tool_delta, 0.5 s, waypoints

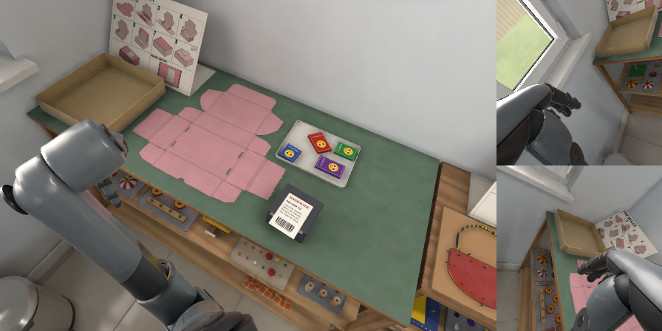R -239 493 316, 0 100 1, -39 -1 92, 96, tips 17 -13 122, 29 106 123, 6 107 125, -18 107 121. L -620 474 149, 0 100 1, 39 1 -92, 96, tips 17 13 122, 29 -106 123, 6 -107 125, -18 -107 121. Base. Camera 773, 6 81 58, 100 -7 0

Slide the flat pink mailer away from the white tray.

R501505502501500500500 L499495502499500500500 B625501506
